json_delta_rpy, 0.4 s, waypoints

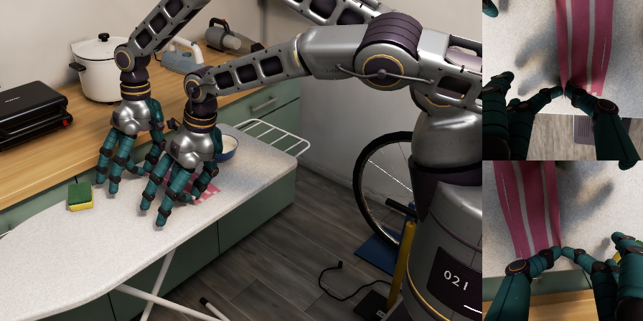R 372 -907 913, 11 5 -99, 99 -2 11, 0, tips 0 -17 230, 37 124 232, 0 9 232, -37 125 232. L 358 -698 915, 10 -16 -98, -99 3 -11, 0, tips 0 18 232, 37 -124 233, 0 -9 232, -37 -124 232. Camera 963 127 1709, -58 -59 -56, -70 71 -2

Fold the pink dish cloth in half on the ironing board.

{"right": {"position": {"x": -0.1, "y": 0.2, "z": 0.2}, "thumb": {"thumb_x": 0.0, "thumb_y": 20.7, "thumb_z": -9.3}, "index": {"index_x": 0.0, "index_y": 0.9, "index_z": -0.1}, "middle": {"middle_x": 0.0, "middle_y": -32.1, "middle_z": -17.2}, "ring": {"ring_x": 0.0, "ring_y": -0.4, "ring_z": 0.2}}, "left": {"thumb": {"thumb_x": 0.0, "thumb_y": -13.3, "thumb_z": -5.3}, "index": {"index_x": 0.0, "index_y": 0.1, "index_z": 0.1}, "middle": {"middle_x": 0.0, "middle_y": 13.7, "middle_z": -5.1}, "ring": {"ring_x": 0.0, "ring_y": -0.4, "ring_z": 0.0}}}
